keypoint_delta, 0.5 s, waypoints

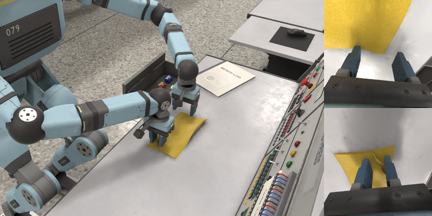R 16 832 892, 1 100 0, -88 1 48, 26. L 116 833 1076, 0 100 0, -88 0 48, 64. Camera 1021, 2 61 79, 100 -3 0

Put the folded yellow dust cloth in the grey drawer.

R477441484543500495452499502 L501459495492500475510499522
